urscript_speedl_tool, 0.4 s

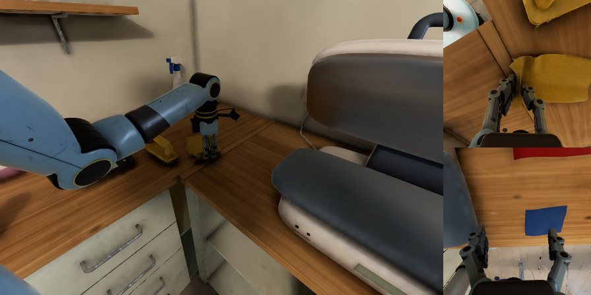R 580 281 -69, 0 100 0, 72 0 -69, 104. L -45 368 498, 0 100 3, -33 -3 94, 4. Camera 390, 0 56 83, 100 0 0

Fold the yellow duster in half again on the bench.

speedl(in_tool([0.000, 0.000, 0.000, 0.00, 0.00, 0.00]), a=5) # right
rq_move(0) # right
speedl(in_tool([-0.001, 0.129, -0.088, 0.05, 0.01, 0.00]), a=5) # left
rq_move(255) # left
